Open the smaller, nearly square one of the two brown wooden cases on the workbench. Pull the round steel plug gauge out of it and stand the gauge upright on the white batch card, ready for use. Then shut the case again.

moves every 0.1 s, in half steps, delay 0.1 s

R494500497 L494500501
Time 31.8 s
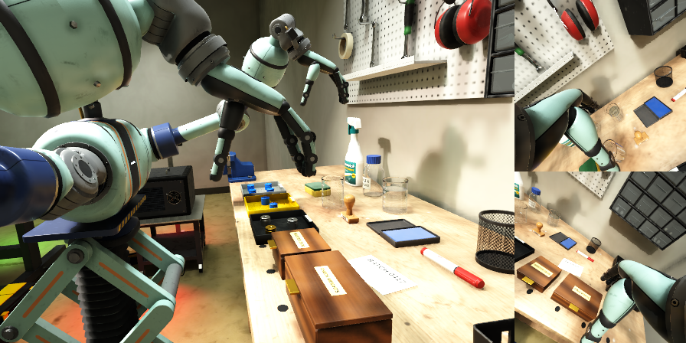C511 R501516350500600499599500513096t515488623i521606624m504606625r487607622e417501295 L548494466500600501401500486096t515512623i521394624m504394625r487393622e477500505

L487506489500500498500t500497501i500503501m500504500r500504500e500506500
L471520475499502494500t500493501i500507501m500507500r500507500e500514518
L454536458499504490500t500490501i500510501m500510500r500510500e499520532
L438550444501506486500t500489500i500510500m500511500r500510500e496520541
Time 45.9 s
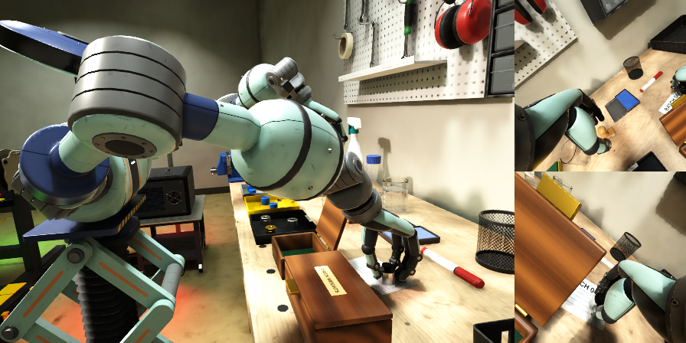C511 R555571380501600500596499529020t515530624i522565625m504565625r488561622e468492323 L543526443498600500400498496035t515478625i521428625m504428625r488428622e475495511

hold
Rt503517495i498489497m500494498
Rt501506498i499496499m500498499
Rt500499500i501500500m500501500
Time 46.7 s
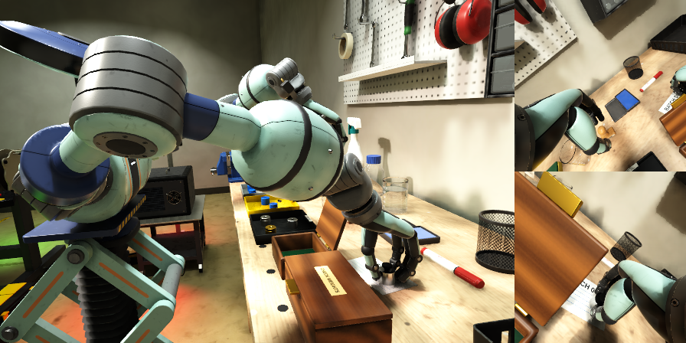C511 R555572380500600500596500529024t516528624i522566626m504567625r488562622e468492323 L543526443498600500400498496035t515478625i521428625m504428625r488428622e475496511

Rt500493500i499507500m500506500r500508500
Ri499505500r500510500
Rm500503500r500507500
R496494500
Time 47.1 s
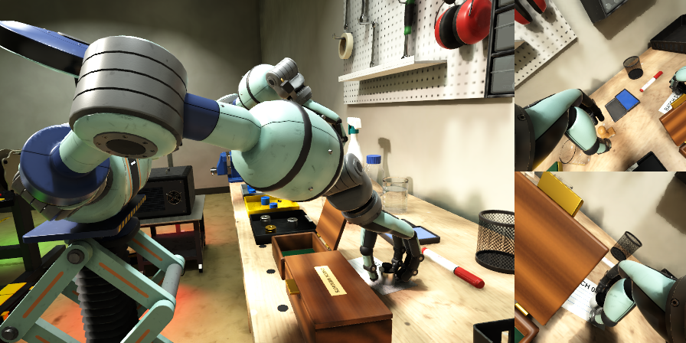C511 R555572380500600500596500529035t516522624i522572626m504572625r488570622e468492323 L543526443498600500400498496035t515478625i521428625m504428625r488428622e475496511

R496474500
R496448498 L496498496
R495418490500502500500 L496502476
R494402476500506500500 L498506454
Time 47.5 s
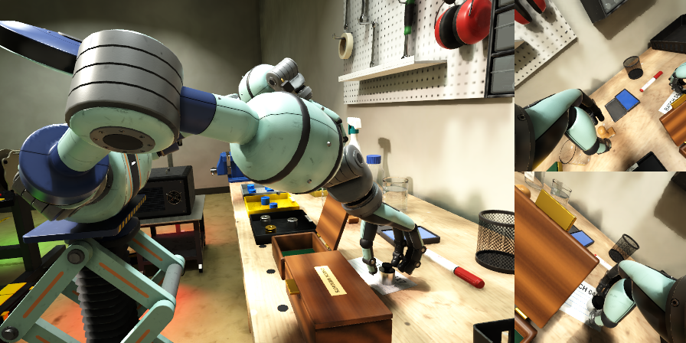C511 R555567380500600500596500529037t515521624i521572626m504573625r488573622e467491323 L543526443498600500400498496035t515478625i521428625m504428625r488428622e475496511

R491412447500514500500 L500510438
R486432417500522500500e476500476 L499510432
R484448399500526502500 L499512430
R486454395500526502500 L499510432
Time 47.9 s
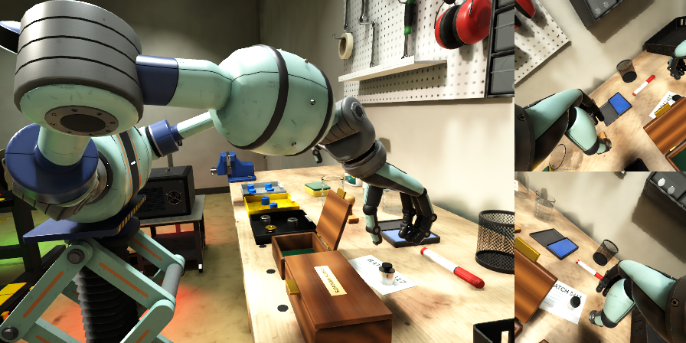C511 R554549370501600500598499520037t516521624i521572626m504573625r488573622e459487318 L544528431498600500400498496035t515478625i521428625m504428625r488428622e477496500

R486458399498526500500 L500512434500498500500
R485458407498524500500 L500512434
R487468427500520500500 L499512432
R491478449500514500500 L497510432e492512418
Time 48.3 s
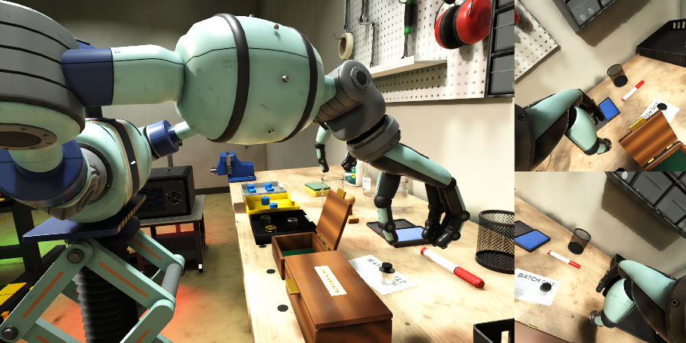C511 R552540348500600500600500501037t516521624i521572626m504573625r488573622e449488310 L544531416497600500400497495035t515478625i521428625m504428625r488428622e478497485

R495488472 L498510442
L498506456
L496504478
L495500494
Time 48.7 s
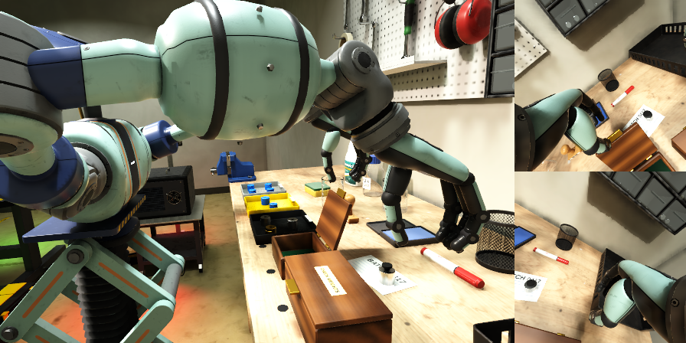C511 R551537341500600501600500495037t516521624i521572626m504573625r488573622e447489308 L545533404497600500400497495035t515478625i521428625m504428625r488428622e475498472

hold
R494498501
hold
hold
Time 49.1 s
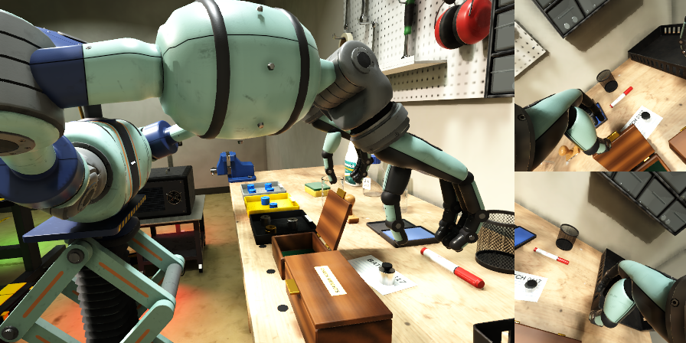C511 R551537342500600500600500495037t516521624i521572626m504573625r488573622e447489309 L545533403498600500400498495035t515478625i521428625m504428625r488428622e475498471

L488518499500500498500
L478536498500500496500
L468542497499500492500
L459534494501500486500
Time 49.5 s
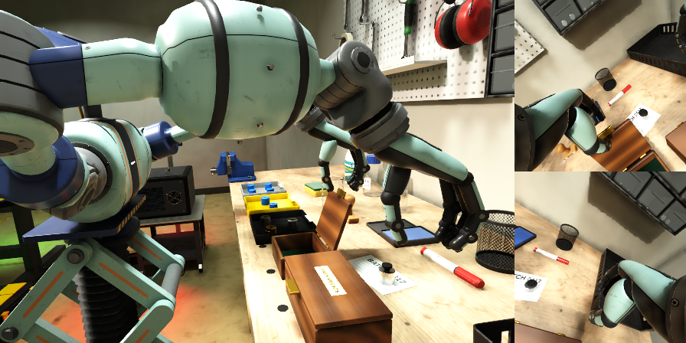C511 R551537342500600500600500495037t516521624i521572626m504573625r488573622e447489308 L543538403500600500400500495035t515478625i521428625m504428625r488428622e476500473

L441516490502504478500e505502530
L427504489501508472500e503492532
L421504490501508468500e501490528
L420514488501508468500e504504516
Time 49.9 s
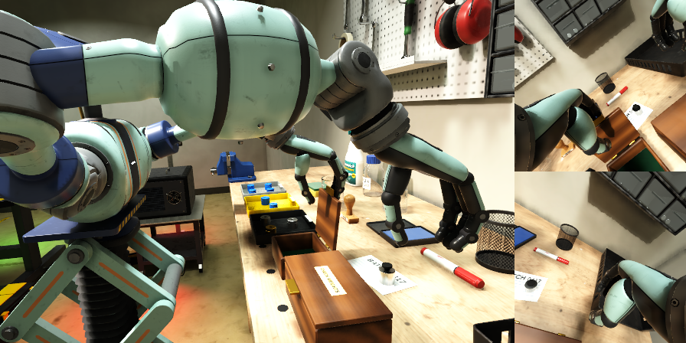C511 R551537342500600500600500495037t516521624i521572626m504573625r488573622e447489308 L531542401518598500402518499035t515478625i521428625m504428625r488428622e477499480

L426528487501508468500e509530511
L433538488499508468500e517562504
L439548492499508468500e518582500
L445552491499508468500e516590498
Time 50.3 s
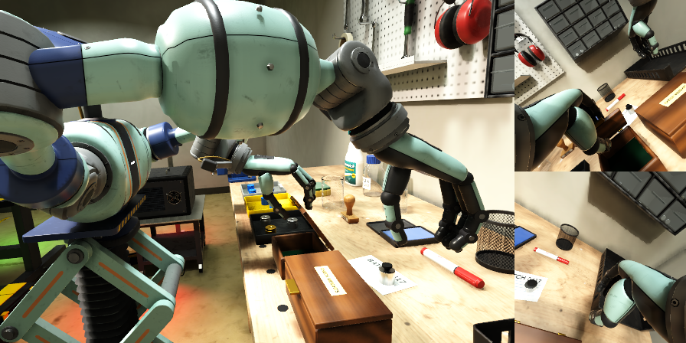C511 R551537342500600500600500495037t516521624i521572626m504573625r488573622e447489308 L517548398542591497409542505035t515478625i521428625m504428625r488428622e479503482

Re526500516 L457554492499506472500e510584495
L467550495500506476500e506576499
Re524494518 L478542498500504480500e503568506
L484534498499504486500e501562508
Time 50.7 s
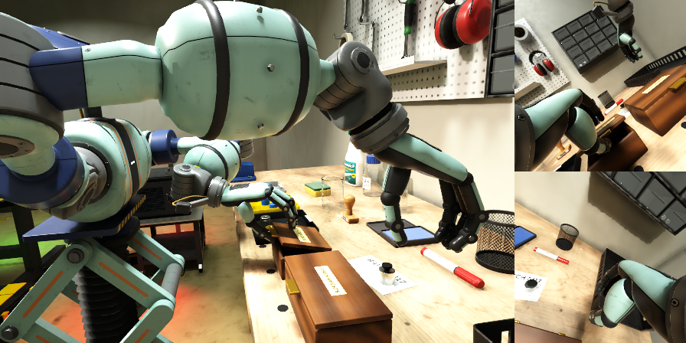C511 R551537341500600500600500495037t516521624i521572626m504573625r488573622e447489308 L510558397559581494420559508035t515478625i521428625m504428625r488428622e481519480

L490530499499502490500e499554508
Re526496516 L494520501499502492500e499536512
L496512498e501518514
Le501512512
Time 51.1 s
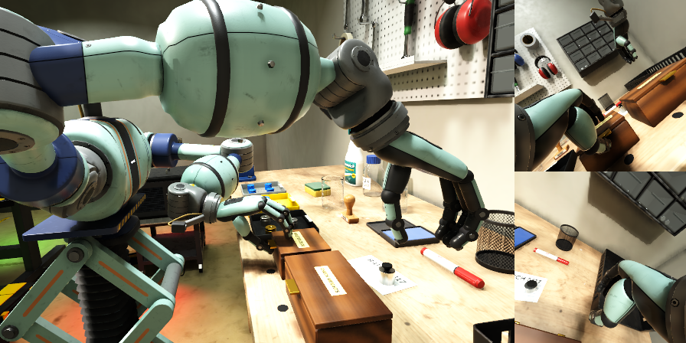C511 R551537342501600500600500495037t516521624i521572626m504573625r488573622e447489308 L508564397564576492424565509035t515478625i521428625m504428625r488428622e481529480

hold
hold
L482492500t500502500i500498500m500499500r500498500e499520506
L468480497500500504500t500505500i500495500m500495500r500495500e499524506
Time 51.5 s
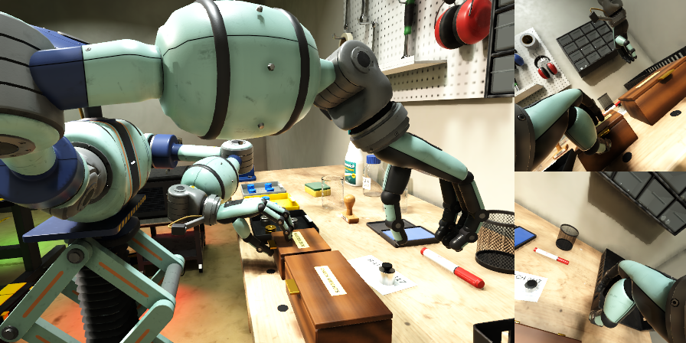C511 R551537342500600500600500495037t516521624i521572626m504573625r488573622e447489308 L508564397564576492424565509035t515478625i521428625m504428625r488428622e481530480

L467454495501500510500t500508500i500492500m500492500r500492500e500494500
L477426494502500516500t500510500i500490500m500490500r500490500e502464502
L486410497504500520500t500511500i500489500m500489500r500489500e505440510
L490406499504500522500t500512500i500489500m500489500r500489500e501410510
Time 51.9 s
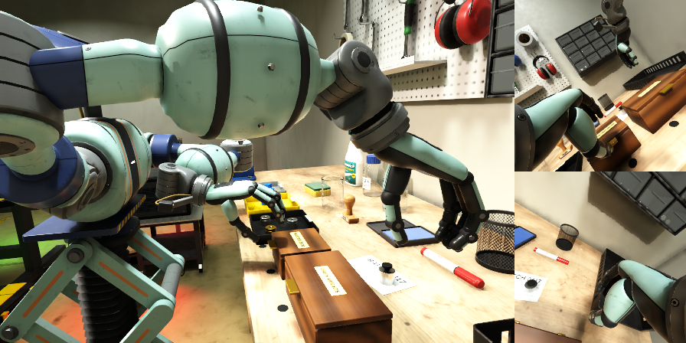C511 R551537342500600500600500495037t516521624i521572626m504573625r488573622e447489308 L503553396557582493419558510054t515487625i521418625m504418625r488418622e480529478

L490412499502500522500t500512500i500489500m500489500r500489500e498404516
L492416497502500518500t500512500i500489500m500489500r500489500e492406517
L494438499501500514500t500511499i500492500m500489500r500489500e490426517
L494458499501500510500t500510499i500490499m500489500r500489500e489444515
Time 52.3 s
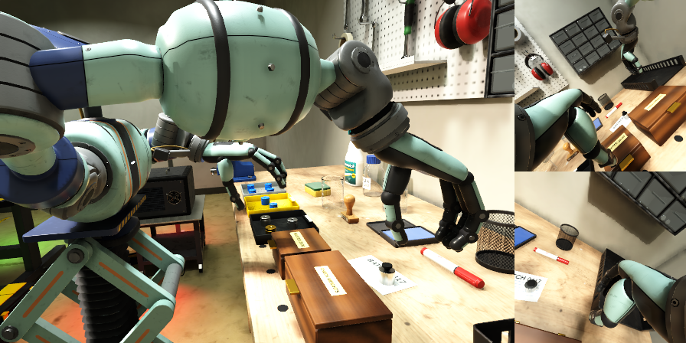C511 R551537342500600500600500495037t516521624i521572626m504573625r488573622e447489308 L501535396545589495412545511084t515502625i521404626m504404625r487404622e479508479

L496478498t500508499i500492499m500491500
Lt500505499m500495500r500495500
hold
hold
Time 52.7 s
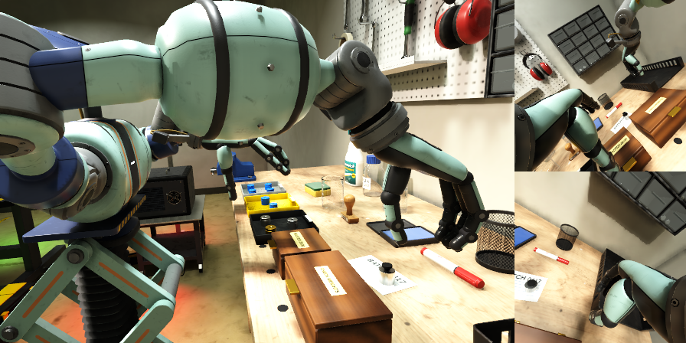C511 R551537342500600500600500495037t516521624i521572626m504573625r488573622e447489308 L501532396542591495410542511096t515512623i521395625m504394625r487394622e478500479

hold
hold
L496498500
hold
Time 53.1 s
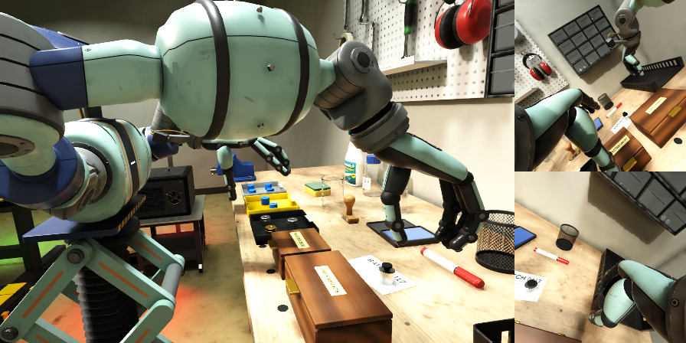C511 R551537342500600500600500495037t516521624i521572626m504573625r488573622e447489308 L501532396542591495410542511096t515512623i521396625m504394625r487393622e478500479

hold
hold
hold
hold
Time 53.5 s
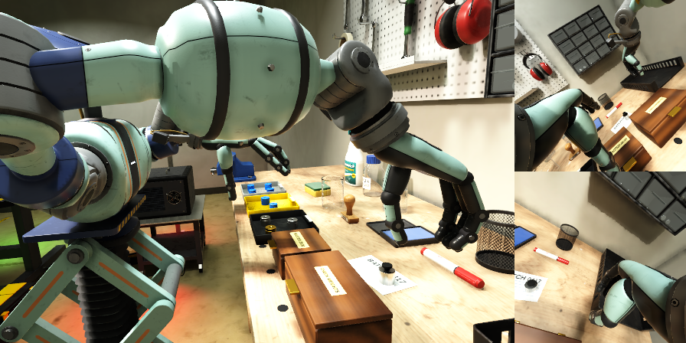C511 R551537342500600500600500495037t516521624i521572626m504573625r488573622e447489308 L500532396542591495410542511096t515512623i521396625m504394625r487393622e478500479

done
